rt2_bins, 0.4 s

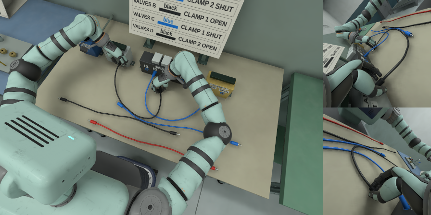R 558 -93 12, 0 0 -100, -48 87 -1, 9, tips 13 27 104, 19 49 105, 6 48 105. L 616 134 44, 0 0 -100, 2 100 0, 25, tips 13 -21 105, 20 -58 105, 5 -58 105. Base. Camera 228 -218 687, 35 12 -93, 33 -94 0

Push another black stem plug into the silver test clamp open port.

0 125 127 143 129 127 112 255 128 128 128 128 128 128 128 128 128 128 128 128 128 128 128 177 128 128 128 128 128 128 128 128 128 128 128 128
